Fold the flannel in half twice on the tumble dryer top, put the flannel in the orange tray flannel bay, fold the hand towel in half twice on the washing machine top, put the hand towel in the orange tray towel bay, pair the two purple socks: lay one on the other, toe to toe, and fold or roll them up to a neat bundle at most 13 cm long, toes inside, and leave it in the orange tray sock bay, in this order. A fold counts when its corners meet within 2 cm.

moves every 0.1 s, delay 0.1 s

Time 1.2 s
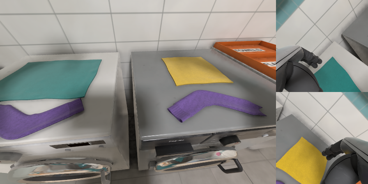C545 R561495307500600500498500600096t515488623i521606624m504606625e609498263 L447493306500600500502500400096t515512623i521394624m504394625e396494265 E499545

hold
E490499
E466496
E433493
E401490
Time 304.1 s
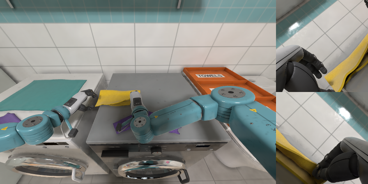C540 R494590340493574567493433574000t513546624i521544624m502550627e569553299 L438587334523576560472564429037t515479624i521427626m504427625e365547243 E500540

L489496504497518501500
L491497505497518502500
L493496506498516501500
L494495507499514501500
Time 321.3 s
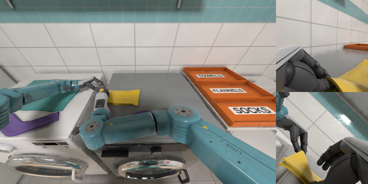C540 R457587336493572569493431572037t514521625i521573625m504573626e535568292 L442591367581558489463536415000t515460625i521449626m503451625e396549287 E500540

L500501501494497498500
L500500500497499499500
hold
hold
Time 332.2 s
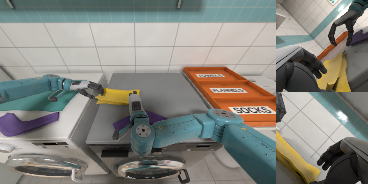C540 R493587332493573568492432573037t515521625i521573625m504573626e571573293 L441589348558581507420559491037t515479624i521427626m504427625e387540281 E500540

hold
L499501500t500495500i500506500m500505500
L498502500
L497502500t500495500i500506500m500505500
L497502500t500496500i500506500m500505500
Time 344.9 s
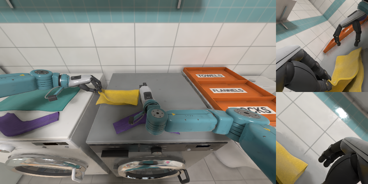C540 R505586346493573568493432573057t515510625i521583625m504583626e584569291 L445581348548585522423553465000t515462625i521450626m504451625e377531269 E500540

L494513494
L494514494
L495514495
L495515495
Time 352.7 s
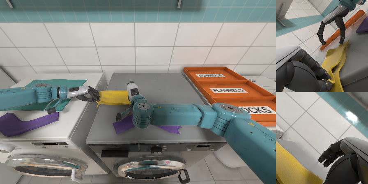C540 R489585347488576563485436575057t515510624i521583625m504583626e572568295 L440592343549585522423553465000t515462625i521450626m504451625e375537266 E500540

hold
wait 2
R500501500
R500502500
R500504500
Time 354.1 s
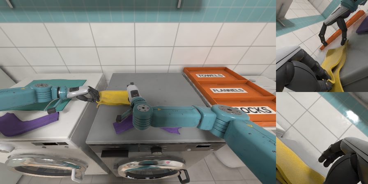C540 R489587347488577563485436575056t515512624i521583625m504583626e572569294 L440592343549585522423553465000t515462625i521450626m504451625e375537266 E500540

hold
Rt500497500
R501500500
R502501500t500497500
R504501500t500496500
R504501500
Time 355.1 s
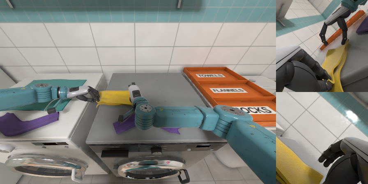C540 R491587347488577563485436575056t517511624i521583625m504583626e575569294 L440592343549585522423553465000t515462625i521450626m504451625e375537266 E500540

R504501500
Rt497496500
hold
Rt496496499
hold
Rt496496500
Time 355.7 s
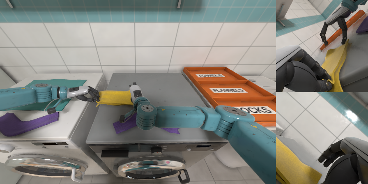C540 R492587347488577563485436575057t515511625i521583625m504583626e576569294 L440592343549585522423553465000t515462625i521450626m504451625e375537266 E500540

hold
Rt496496500 Lt504469485i497522489m501508495
L500499500t502486493i499503498m500496499
L499499501t501509499i500484501m500481501
L498499501t500519500i500477499m500476501
L497499502t501521501i500477499m501479501
Rt499496499 L496499502500501501500t500514501i500486499m501489500
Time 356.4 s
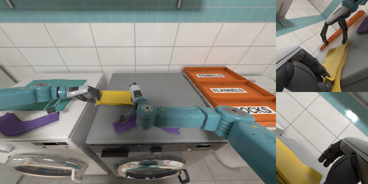C540 R492587347488577563485436575057t513511625i521583625m504583626e576569294 L440592344549585522423553465024t515472624i521434626m504432625e375537266 E500540

L497500503500503501500t500505500i500496500m500497500
L497500503500504500500
Rt500496500 L497500503500504500500
L496501503500504500500
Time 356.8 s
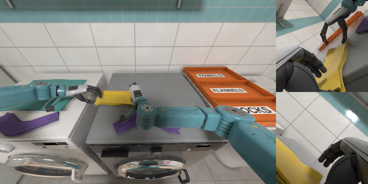C540 R492587347488577563485436575057t513510624i521583625m504583626e576569294 L438591345549585520421553468041t515481624i521425625m504425625e376537268 E500540

L497501503500503500500
Rt501496501 L497501502500503500500
L496500502500503500500
L496500503500503500500
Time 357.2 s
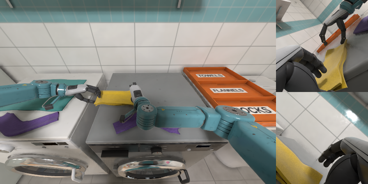C540 R492587347488577563485436575057t514510624i521583625m504583626e576569294 L437592346550585517420553472040t515481624i521426625m504425625e378537270 E500540

Rt501497500 L497500503
R500501500 L498501502500502500500
L497501502500502500500
hold
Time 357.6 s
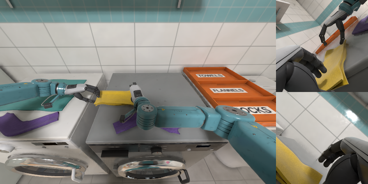C540 R493587347488577563485436575057t514511625i521583625m504583626e576569294 L435592346551585516419553475040t515481624i521426625m504425625e379538272 E500540

Rt501497500 L499500501500501500500
Rt502497500
L500500501
hold
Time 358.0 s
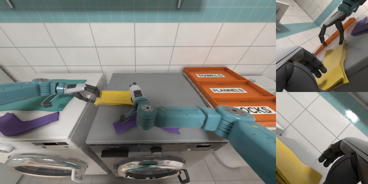C540 R493587347488577563485436575057t515510625i521583625m504583626e576569294 L435592347551585515419553476040t515481624i521426625m504425625e379538273 E500540

hold
L501500501500501500500t500502500i500498500m500498500
L502499502500502499500t500507500i500492500m500493500
Rt501497499 L504498503500505498500t500511500i500489500m500489500
L505498504500507498500
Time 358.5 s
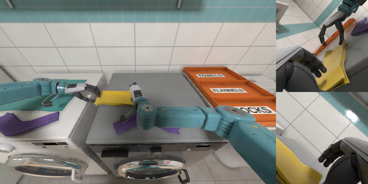C540 R493587347488577563485436575057t515510625i521583625m504583626e576569294 L436591347552584514419554478048t515485624i521421625m504421625e381539275 E500540

L506499506501509497500
Rt501497500 L507500507501511496500
L507504507500511496500
L506507507500510496500
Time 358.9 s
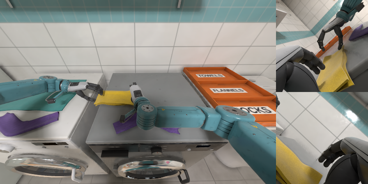C540 R493587347488577563485436575057t515510624i521583625m504583626e576569294 L438591349557582507419558490062t515492624i521415625m504415625e389543283 E500540

L506509506500508497500
Rt501498501 L507509504500505498500
L509506503500503499500
L509504502
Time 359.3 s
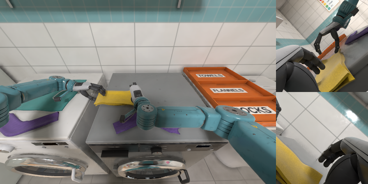C540 R493587347488577563485436575057t515510624i521583625m504583626e576569294 L441594351561579501421561498062t515492624i521415625m504414625e398549289 E500540

L509502502
L508501501
L506500501
L504499500
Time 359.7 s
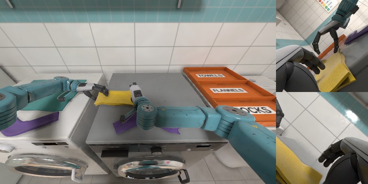C540 R493587347488577563485436575057t515511625i521583625m504583626e576569294 L445595352561579500421561499062t515492624i521415625m504414625e399549289 E500540

hold
Rt500498500 L500500500
hold
hold
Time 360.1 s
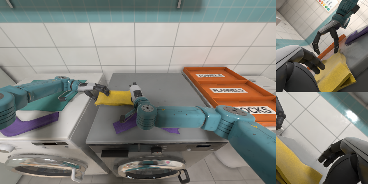C540 R493587347488577563485436575057t515511625i521583625m504583626e576569294 L446595352561579500421561499062t515492624i521415625m504414625e399549289 E500540

hold
L501500500
L503500500
R500500501 L505499500501500499500
L506497499
R500501501 L505495499
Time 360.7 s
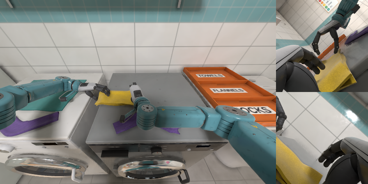C540 R492587347488577563485436575057t515510625i521583625m504583626e576569294 L447594352562579501421562499062t515492624i521415625m504414625e398548289 E500540

L504494500
L503494500
L502493500
L501492500
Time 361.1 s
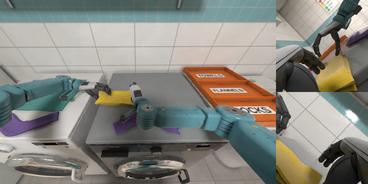C540 R492587347488577563485436575057t515510625i521583625m504583626e576569294 L449592352562579501421562499062t515492624i521415625m504414625e397546288 E500540

L501493500
L500495500
L500496500
L500497500
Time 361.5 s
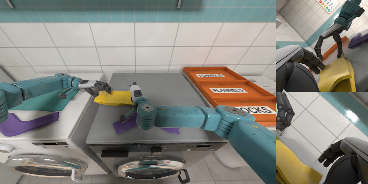C540 R492587347488577563485436575057t515510625i521583625m504583626e576569294 L449589352562579501421562499062t515492624i521415625m504414625e396545288 E500540

Rt500499500
hold
hold
L498499500
L497498500
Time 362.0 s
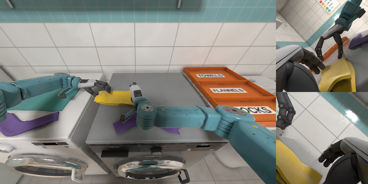C540 R493587347488577563485436575057t515511625i521583625m504583626e576569294 L449589351562579501421562499062t515492624i521415625m504414625e396545288 E500540

L496498501
L496498500500500501500
L496498500
Rt500499499 L496497500
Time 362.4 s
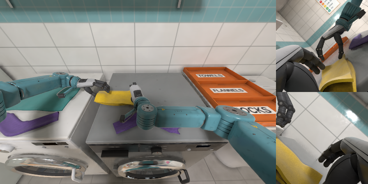C540 R492587347488577563485436575057t515511624i521583625m504583626e576569294 L447588351561579501421561499062t515492624i521415625m504414625e395544288 E500540

hold
hold
R500500500
hold
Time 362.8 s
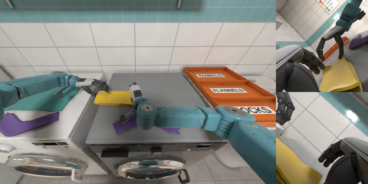C540 R493587347488577563485436575056t515511624i521583625m504583626e576569294 L447587351561579501421561499062t515492624i521415625m504414625e395544288 E500540

R500501500t500498501
hold
Lt500496500i500503500m500503500
L499501500t500493500i500505500m500505500
L498503500i500505500m500505500
L497504500t500495500i500505500m500505500
L496504500t500496500i500505500m500505500
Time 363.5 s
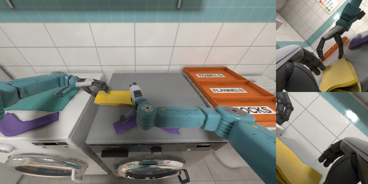C540 R493587347488577563485436575056t515511624i521583625m504583626e576569294 L446588351561579501421561499052t515486624i521419625m504419625e395544288 E500540

L495504500499500500500t500496500i500505500m500505500
L494505500i500505500m500505500
L494505500t500496500i500505500m500505500
L495505500t500496500i500505500m500505500
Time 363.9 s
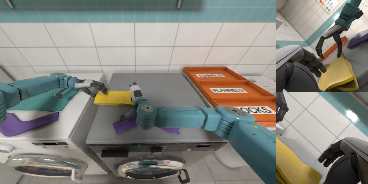C540 R493587347488577563485436575056t515511624i521583625m504583626e576569294 L444590351561579500421561499042t515482624i521425625m504425625e396546288 E500540

L496504500500500499500t500496500i500505500m500505500
L497503501t500496500i500505500m500505500
Rt500497500 Lt500496500i500505500m500505500
Lt500496500i500505500m500505500
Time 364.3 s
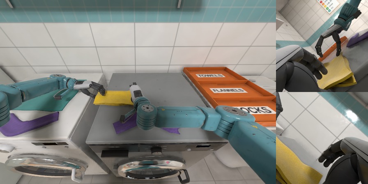C540 R493587347488577563485436575056t515511624i521583625m504583626e576569294 L442591351562578501422562499032t515478624i521431625m504431625e397547288 E500540

Lt500496500i500505500m500505500
Lt500496500i500505500m500505500
Lt500496500i500505500m500505500
Lt500495500i500505500m500505500
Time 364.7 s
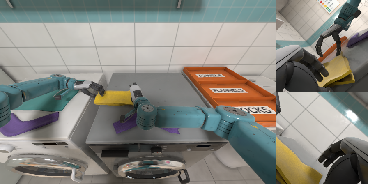C540 R493587347488577563485436575057t515511624i521583625m504583626e576569294 L442591351562579501421562499021t516474624i521437625m504437625e397547288 E500540

Lt500495500i500505500m500505500
Lt499495500i500506500m500506500
Lt499495500i500506500m500506500
Lt500495500i500506500m500506500
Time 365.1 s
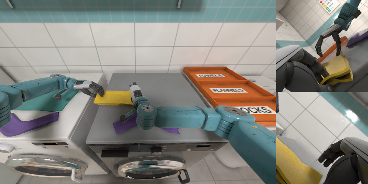C540 R493587347488577563485436575057t515511624i521583625m504583626e576569294 L442591351562579501421562499010t515468624i521444626m504443626e397547288 E500540

Lt500495500i500506500m500506500
Lt500494500i500507499m500507499
Lt500492499i500507498m500507498
Lt501489497i499508497
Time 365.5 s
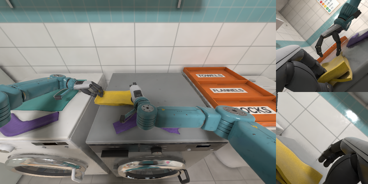C540 R493587347488577563485436575057t515511624i521583625m504583626e576569294 L442591351562579501421562499005t515467626i522448626m504447627e397547288 E500540

Lt502475491i498516494m501511495
Lt504463483i496522489m502515492
Lt505461481i498524487m502516491
hold
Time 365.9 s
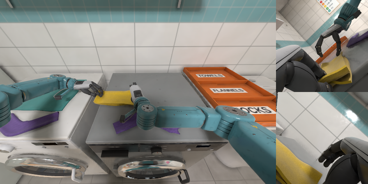C540 R493587347488577563485436575057t515511624i521583625m504583626e576569294 L442591351562579501421562499001t514466625i520451625m502449627e397547288 E500540

Lt505462482i497523488
hold
hold
Rt500497500 L500499500500500501500
L501496500500500503500
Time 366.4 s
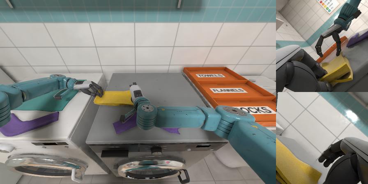C540 R493587347488577563485436575057t515511624i521583625m504583626e576569294 L442591351562579501421562499001t515465625i522451625m503448627e396547288 E500540

L502491500500500504500
L504487501500500505500
L506484500500500507500e497477498
L507482500500500509500
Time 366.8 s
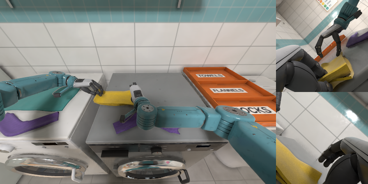C540 R493587347488577563485436575057t515511624i521583625m504583626e576569294 L444587352556583501417557499001t515465625i522451625m503448627e395540287 E500540

L509481499500500509500
L511482499500500510500
L513483499500500510500
L515484499500500510500e503482499
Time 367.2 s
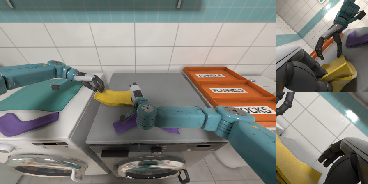C540 R493587347488577563485436575057t515511624i521583625m504583626e576569294 L447580351544590501410544499001t515465625i522451625m503448627e395530286 E500540

Rt501497500 L516487500500500510500
L517488500500500511500
L518489500500500511500
L519490499500500511500
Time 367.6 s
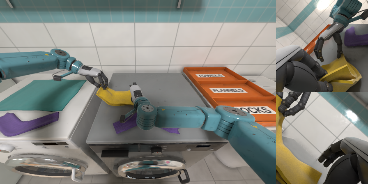C540 R493587347488577563485436575057t515511624i521583625m504583626e576569294 L454574351530596501404530499001t515465625i522451625m503449627e399523287 E500540

L520492499500500512500e514486504
L521493501500500512500
L520495501500500511500
L518497500500500511500
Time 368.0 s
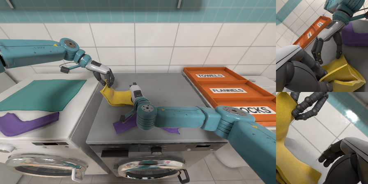C540 R493587347488577563485436575057t515511624i521583625m504583626e576569294 L461571351513599500401513499001t515466625i522451625m503449627e406517289 E500540

L514499500500500508500e514494505
L510499500500500506500
L505500500
hold
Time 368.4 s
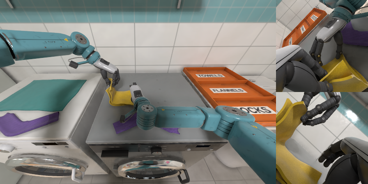C540 R493587347488577563485436575057t515511624i521583625m504583626e576569293 L466571351502600500400502499001t515466625i522451625m503449627e411514291 E500540

Rt500497500
hold
hold
hold
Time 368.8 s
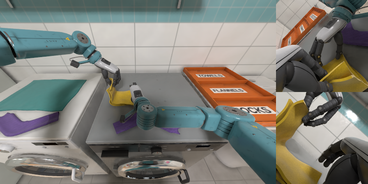C540 R493587347488577563485436575057t515511624i521583625m504583626e576569294 L467571351502600500400502499001t515466625i522451625m503449627e411514291 E500540

hold
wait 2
R500497500 L502500500500500502500
R501493499 L504500501499500503500
R505487498 L507499501499500505500
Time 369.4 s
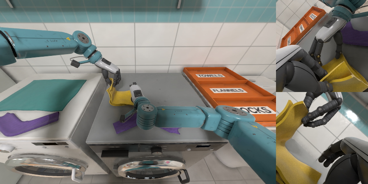C540 R493586347488577563485436575058t515509624i521583625m504583626e576569294 L467571351500600500400500499000t515466625i522451625m503449627e412514291 E500540

R510483498 L509500500500500506500
R516483499498496500500t500502500 L510500500500500507500
R522486499496492499500 L510500500500500508500
R525489499496492499500e536483493 L510500500500500507500e514499504
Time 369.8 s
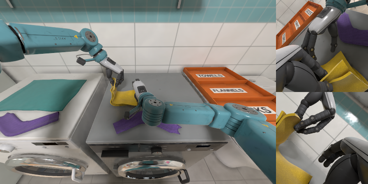C540 R499579346485579560480438576058t515509624i521583625m504583626e584565292 L471571351490599500401490499001t515466625i522451625m503449627e419511292 E500540

R525490499496493499500 L509501500500500506500
R524492499496492499500 L508502500500500506500
R525492499496491498500 L509502500500500507500e513501503
R526492499495491498500 L510502499500500507500
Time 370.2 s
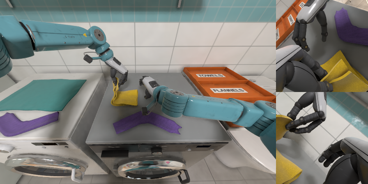C540 R509575345480582554470443576057t515510624i521583625m504583626e599558287 L474570351480598500402480499000t515466625i522451625m503449626e424511293 E500540

R525492501494490497500 L509503499500500507500
R525492502494489497500e528477481 L510503499500500507500e514502503
R527493501494489497500 L511504499500500507500
R527494501494489497500 L511505500500500507500
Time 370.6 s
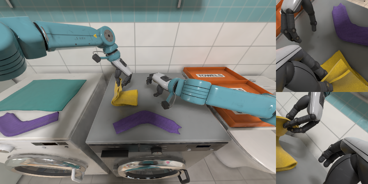C540 R520573345476587543456451575057t515510624i521583625m504583626e611550280 L478572351470596499404470499000t515466625i522451625m503449626e431512295 E500540

R527495501494488497500 L511507500500500507500e518506504
R527495501494487497500 L511507500500500507500
R526496501494487496500 L511508499500500508500
R523496501495488496500 L511508499500500508500e519509503
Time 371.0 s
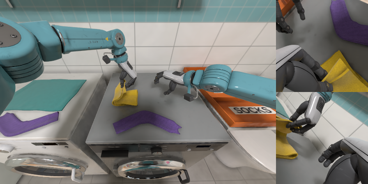C540 R532571345474591531441460569057t515510624i521583625m504583626e618541272 L482575350460592499408460499000t515466625i522451625m503449626e439514296 E500540

R520497500496489496500 L511509500500500506500
R514499500497491497500 L508507500500500504500
R510500500497493498500 L506505500500500504500
R505499500
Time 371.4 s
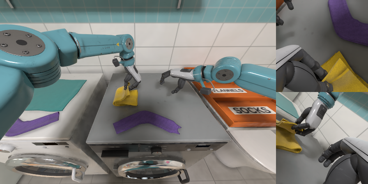C540 R538570345474594523430465563057t515510624i521583625m504583626e620540270 L486578350453588499412453499000t515466625i522451625m503449626e445518297 E500540

R502500500 L501501500
hold
hold
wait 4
L502501500500500501500
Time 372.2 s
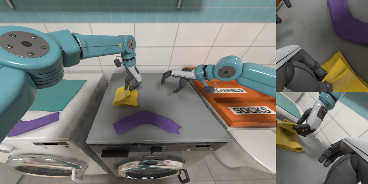C540 R539570345475594523430466562057t515510624i521583625m504583626e620540270 L486578350453588499412453499000t515466625i522451625m503449626e445518297 E500540

L505503500500500502500
L508505500500500504500e511509501
Re500497500 L509507499500500505500
L510508500500500505500
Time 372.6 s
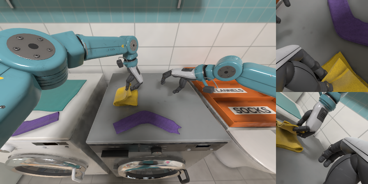C540 R539570345475594523429466562057t515510624i521583625m504583626e620539270 L488579350449586499414449499000t515466625i522451625m503449626e450520297 E500540

L510507499500500505500e519512500
L509511499500500505500
L509511500500500505500
L508509499500500505500
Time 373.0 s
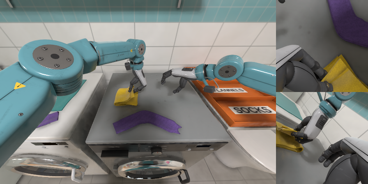C540 R539569344475594522430466562057t515510624i521583625m504583626e620538269 L492583350443582499418443499000t515466625i522451625m503449626e458525296 E500540

L508509498500500504500e517516497
L506509500500500503500
L504507500500500502500
hold
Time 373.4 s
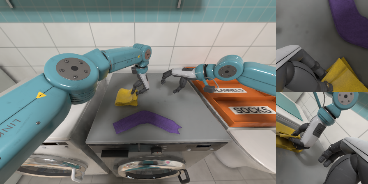C540 R539570345475594523430466562057t515510624i521583625m504583626e620539270 L494587350439579498421439499000t515466625i522451625m503449626e464531296 E500540

hold
hold
hold
L497498500t504464484i496521489m502513493
L494495500t503471488i497517492m502511494
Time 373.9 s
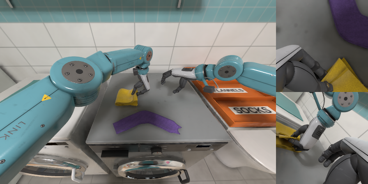C540 R539570345475594523430466562057t515510624i521583625m504583626e620539270 L495587349439579499421439499000t515466625i522452625m503449626e464531296 E500540

L493494501t502475491i497514494m502510496e489497503
L493494501t502478493i498512495m502509496
L496497501500501501500t501480494i497510496m499508496
Lt500480494i495508497
